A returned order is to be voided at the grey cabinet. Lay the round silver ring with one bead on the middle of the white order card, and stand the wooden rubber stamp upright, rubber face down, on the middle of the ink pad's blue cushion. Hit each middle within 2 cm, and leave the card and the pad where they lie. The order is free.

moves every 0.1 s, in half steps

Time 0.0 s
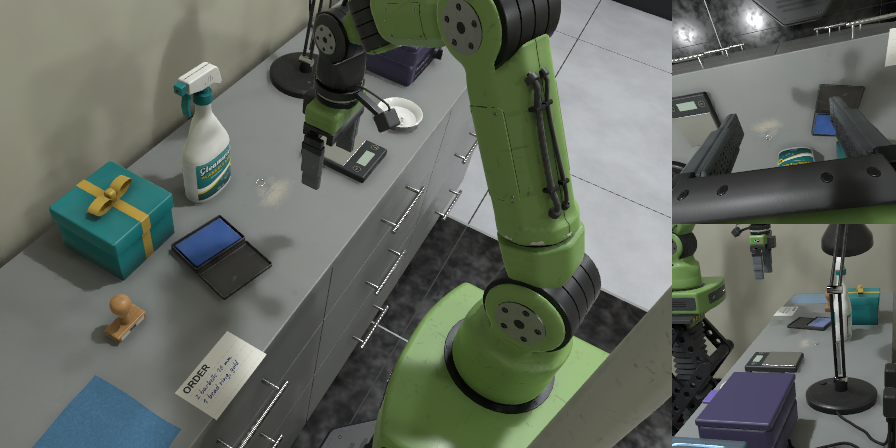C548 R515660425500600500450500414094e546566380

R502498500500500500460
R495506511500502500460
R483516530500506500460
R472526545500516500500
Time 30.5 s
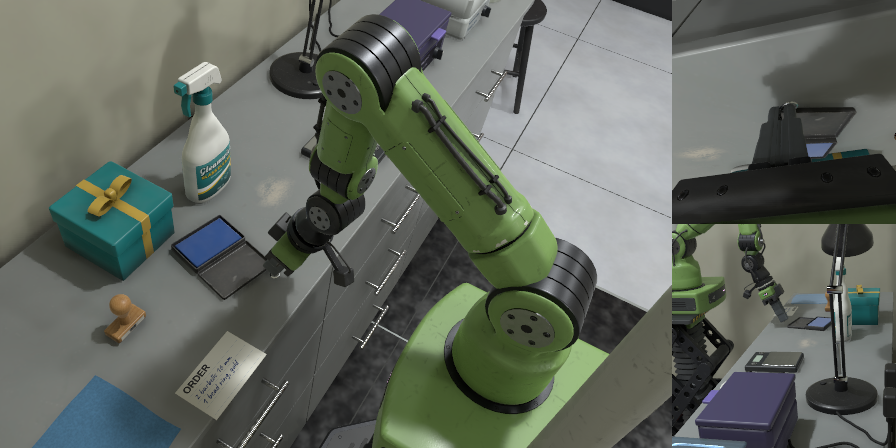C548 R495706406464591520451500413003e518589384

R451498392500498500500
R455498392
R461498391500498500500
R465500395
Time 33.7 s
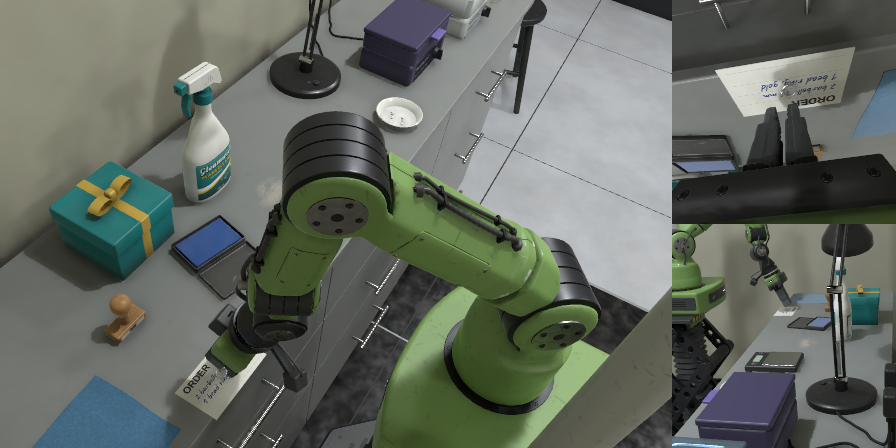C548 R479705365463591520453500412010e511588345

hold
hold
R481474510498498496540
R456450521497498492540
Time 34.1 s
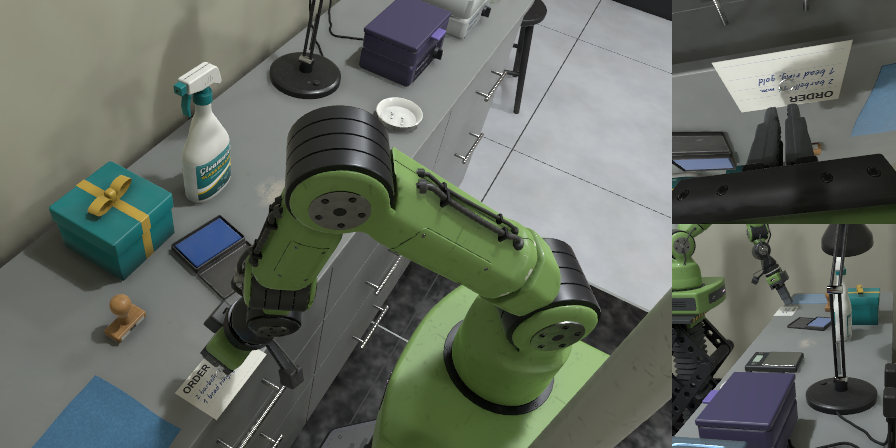C548 R477704365464591519453500412010e511587346

R435434529492496483540
R425434530485492473540
R415440535483490468540
R414452539485490467531
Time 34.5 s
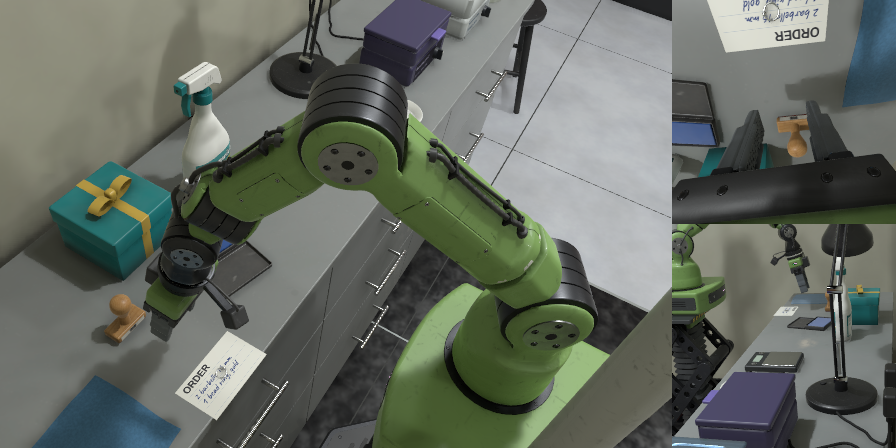C548 R462691371478597510457500410047e514583356

R419466536487492469500
R425476532487492473500
R434484527490494481500
R446492526495496488500
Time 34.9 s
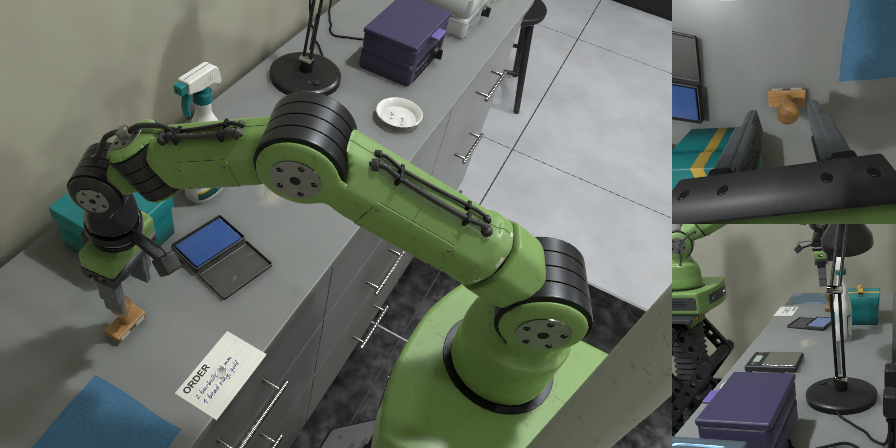C548 R444686379498600501463500407051e505598365

R464496518497498494500
hold
hold
hold
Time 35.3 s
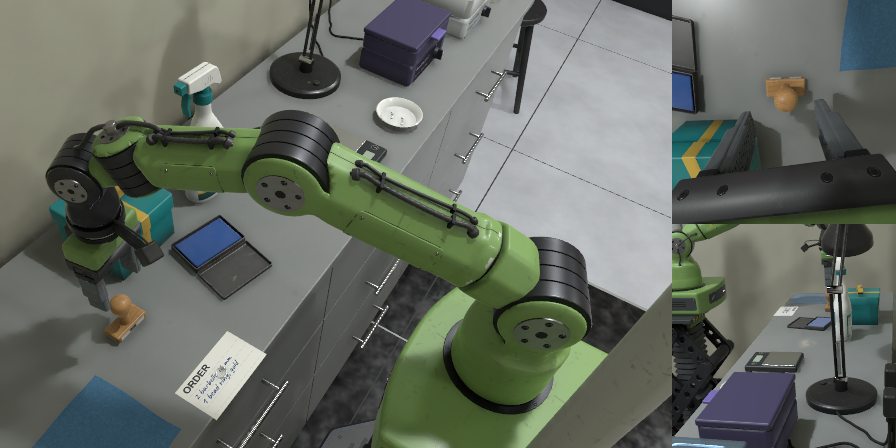C548 R441686380500600500463500407064e502606368

hold
R502498502
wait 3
R504532500
R504564500
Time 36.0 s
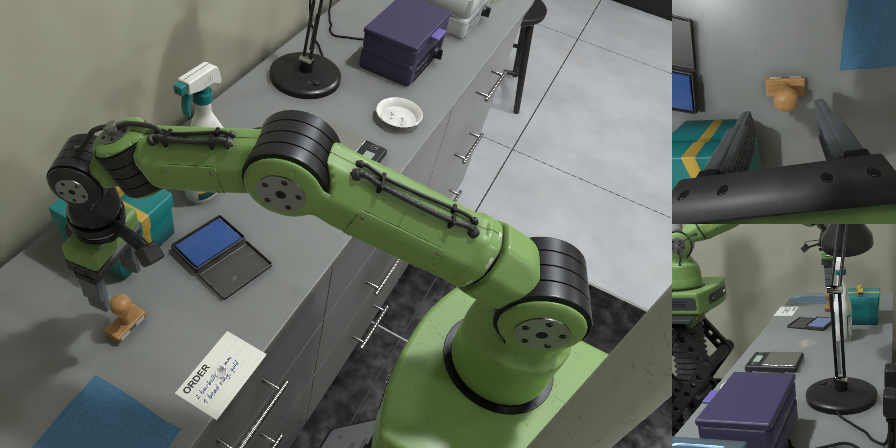C548 R441688381500600500463500407064e501607368

R504578498
R502566498
R504550498
R504532498
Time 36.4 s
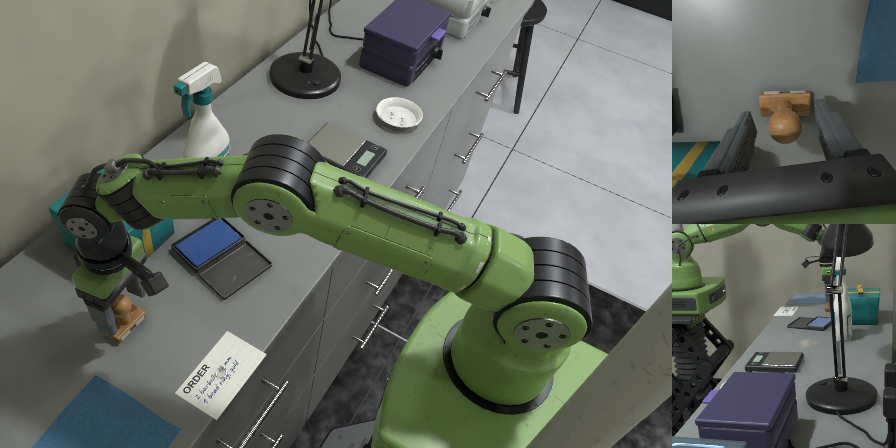C548 R441702380500600500463500407064e499615368

R504514500
hold
hold
hold
R502496500500500500460
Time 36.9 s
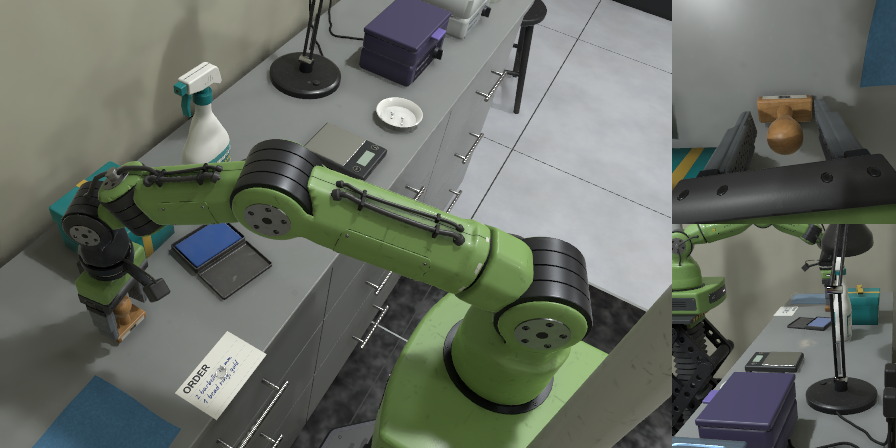C548 R441704380500600500463500407064e498616368

R502498500500500500460
R504498500500500500460
hold
R502496500500500500460
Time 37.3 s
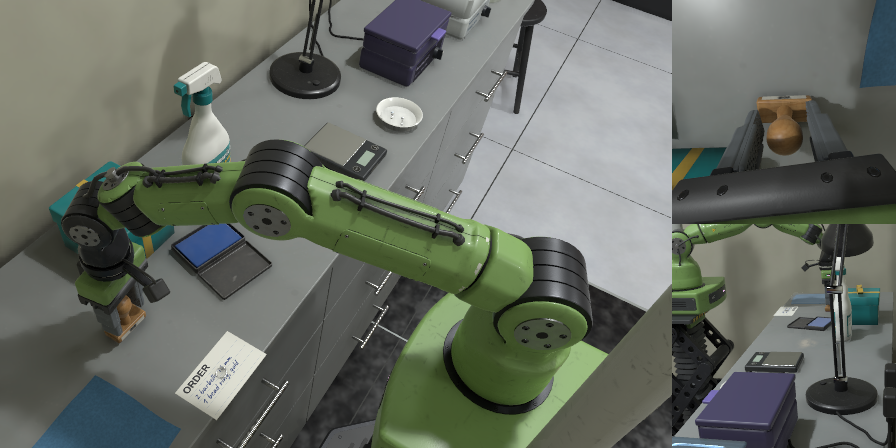C548 R441705380500600500463500407047e498616368

R502496500500500500460
R502498500500500500467
hold
R504494502
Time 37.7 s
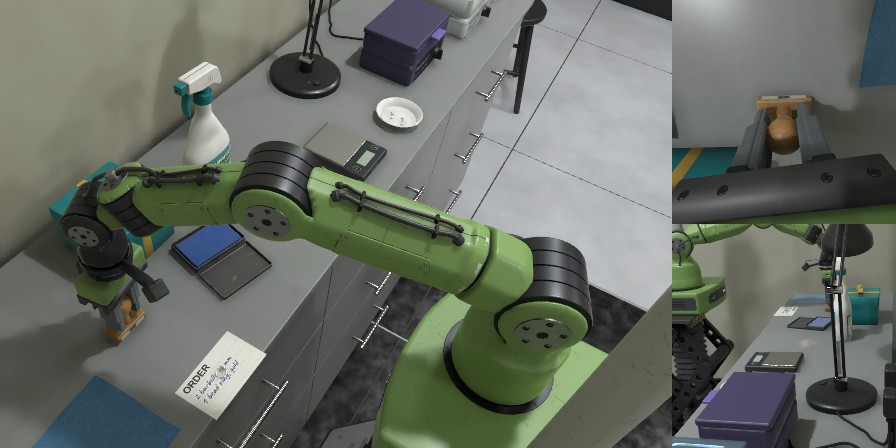C548 R441705380500600500463500407029e498617368

R504480500
R502464500
R502454498
R504454500
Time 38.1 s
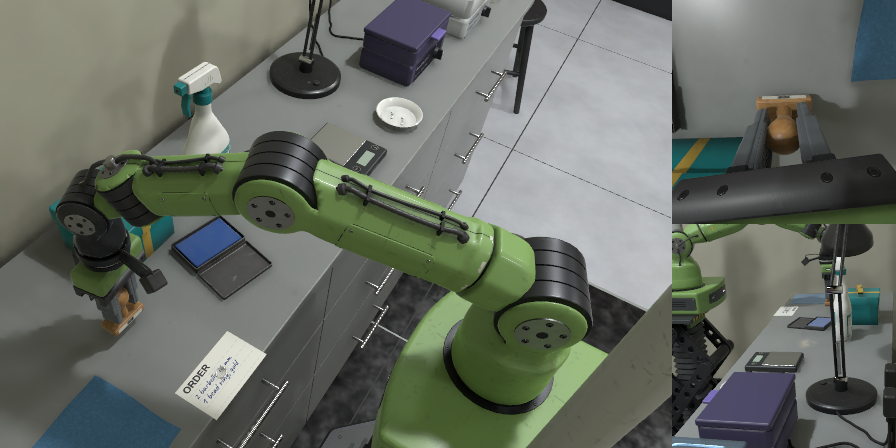C548 R441698380500600500463500407029e499613367

R504468500
hold
hold
hold
R521486528500504500500
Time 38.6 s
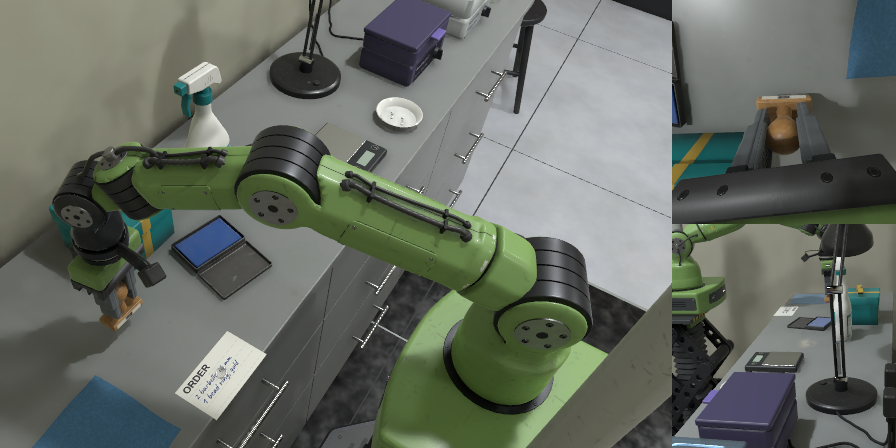C548 R441695379500600500463500407029e500611367

R538476556500506500500
R551474581498510500500
R556480591498514500500
R558490595500516500500
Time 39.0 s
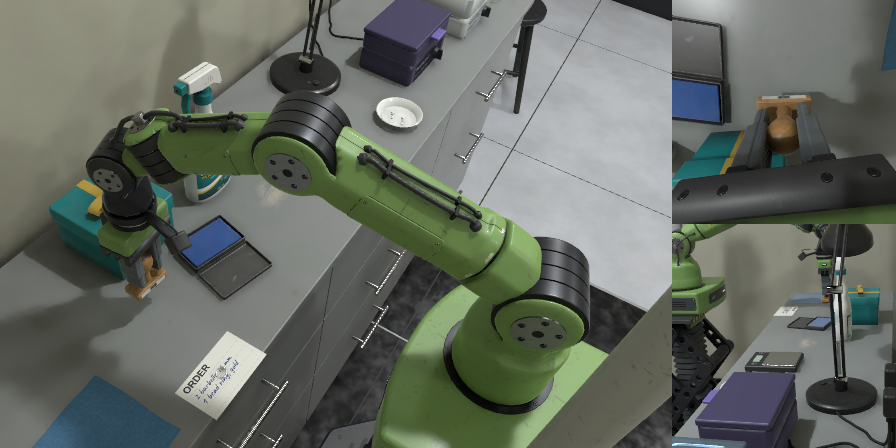C548 R450692394500600499457499410029e505603375

R560496592500516500500
R562500594500516500500
R562502596500516500500
R553512585500512500500
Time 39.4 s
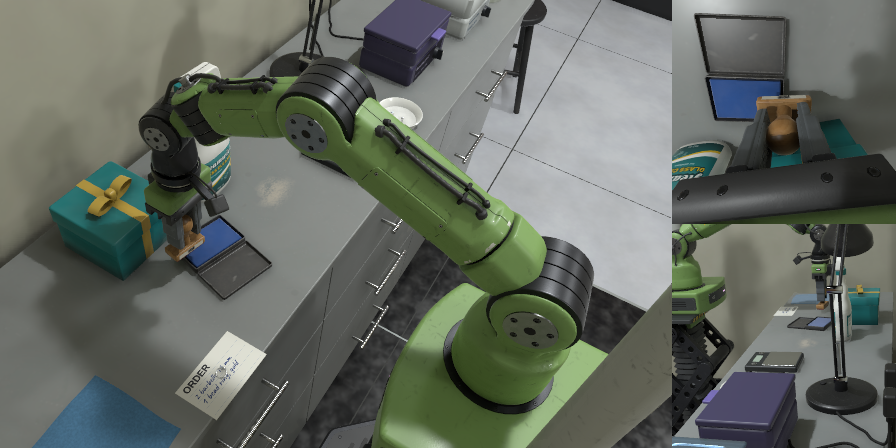C548 R462692413500600499447499415030e511600385

R543522566502508500500
R528530541
R516532520
R507526505500500500500
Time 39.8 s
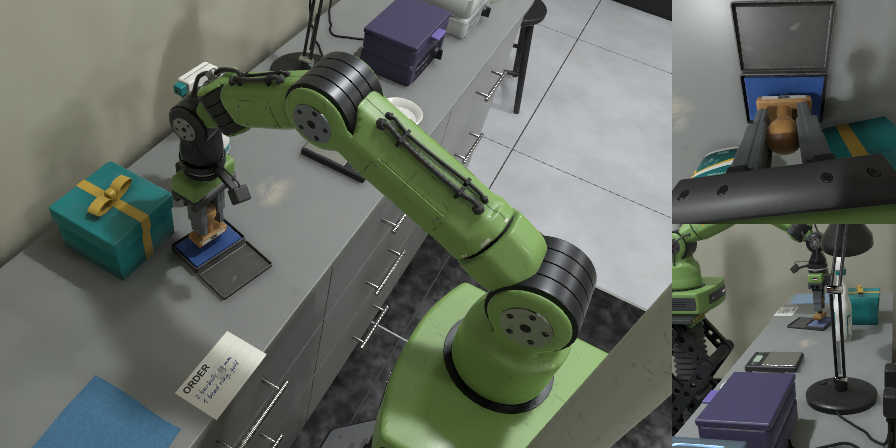C548 R468698423500600500444500417029e512603391

R504520500
hold
R502502500
hold
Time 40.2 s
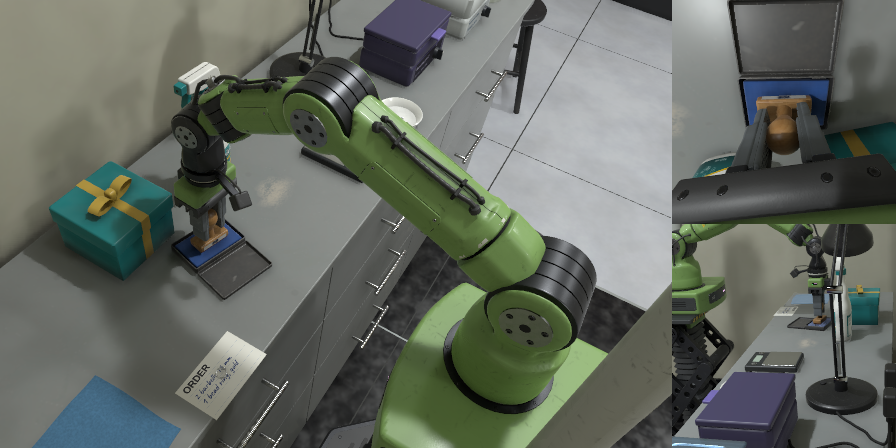C548 R468701423500600500444500417029e511605391

hold
R502498500500500500540
R502498500500500500540
R502496500500500500540
R502496500500500500540
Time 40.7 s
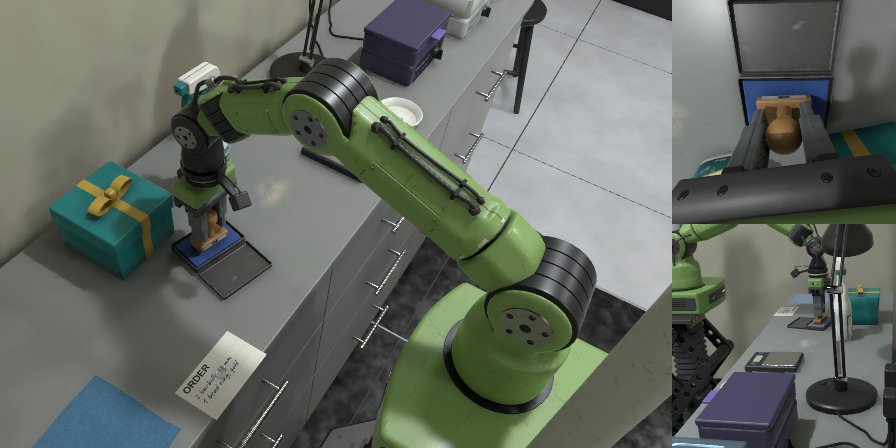C548 R468701423501600500444500417041e511605392

R502496500500500502536
hold
hold
hold
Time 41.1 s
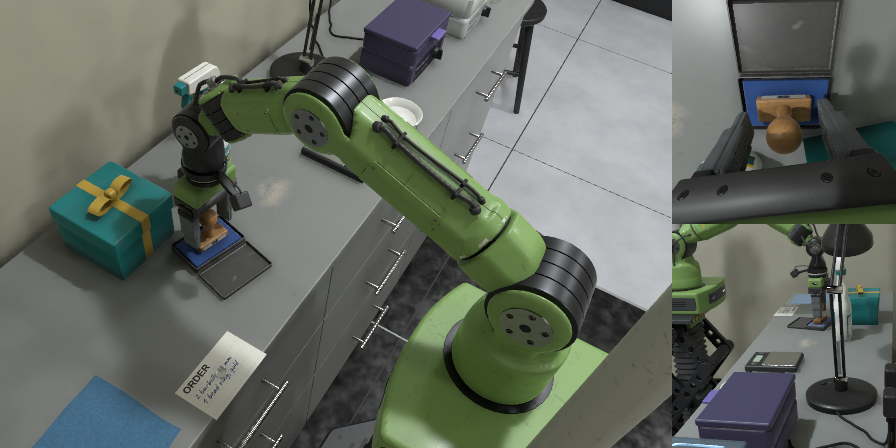C548 R468701423500600500444500417070e512605391

R502494500
R502470500
R502442500
R502418500
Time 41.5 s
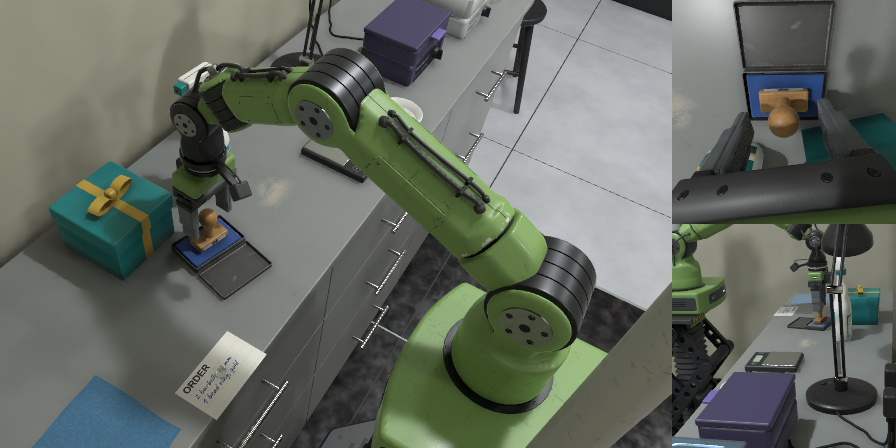C548 R468695423500600500444500417070e513602391

R502412500
R502422500
R502442500
R502468500
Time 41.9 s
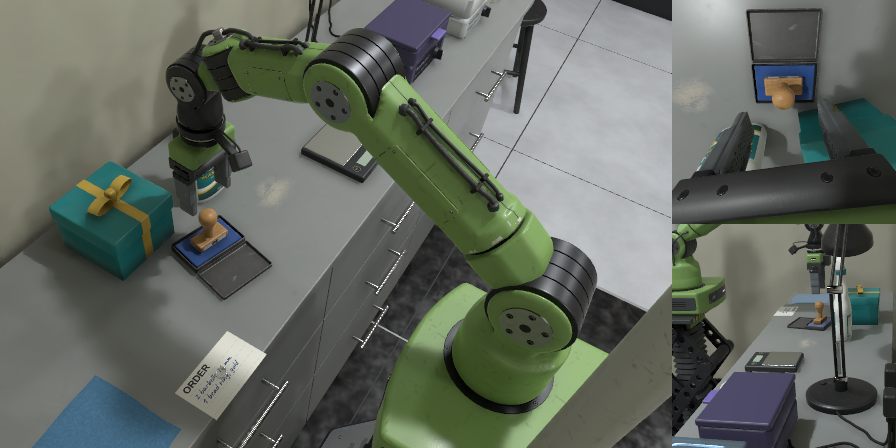C548 R468679423500600500444500417070e516594389

hold
hold
hold
hold
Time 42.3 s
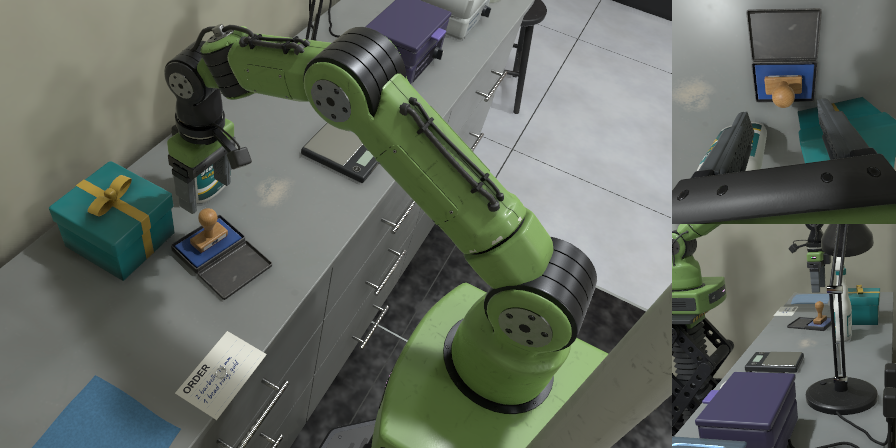C548 R468679423500600500444500417070e517594389

hold
hold
hold
hold
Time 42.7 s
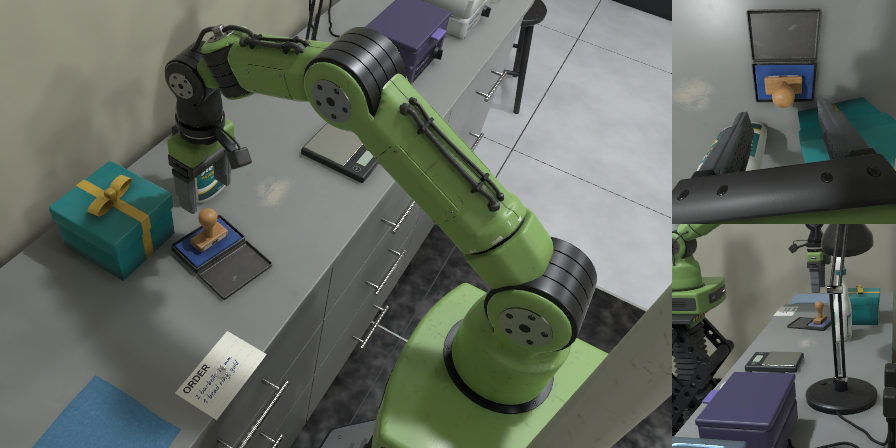C548 R468679423500600500444500417070e517594389

done
